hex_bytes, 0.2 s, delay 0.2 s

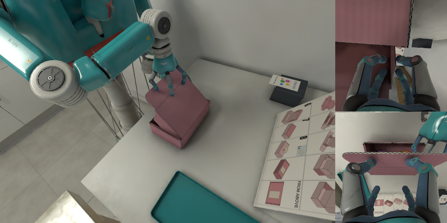R -35 386 452, 7 100 -5, 98 -6 17, 84, tips 0 -49 123, 48 0 123, 0 48 123, -48 0 123. L 32 486 549, 80 29 -53, 18 72 66, 32, tips 0 23 123, 21 0 123, 0 -22 123, -22 0 124. Base. Camera 605, -8 76 64, 99 11 0

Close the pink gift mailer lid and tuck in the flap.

80080080080080080053980080080080080080080080080080080080080080C789800800800C1E800800800800800800800800800800800800800800800
